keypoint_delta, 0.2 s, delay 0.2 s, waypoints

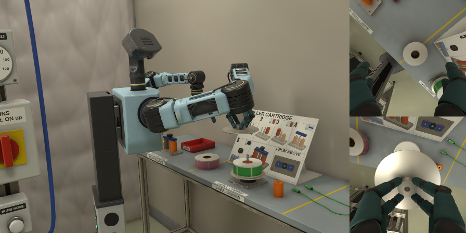R 255 314 1404, 0 100 0, 74 0 -68, 19, tips 19 -18 130, 19 16 129, -19 14 129, -19 -16 129. L 100 351 1703, 0 100 0, 99 0 -15, 112, tips 19 79 123, 19 -79 123, -19 -79 123, -19 79 123. Base. Camera 583, -1 18 98, 100 5 0

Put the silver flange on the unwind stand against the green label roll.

R534588535512500491490500511t498514495i503473486m503480491r503525486 L500500500499501500499500500t500501499i500500499m500499500r500501500 B500500500
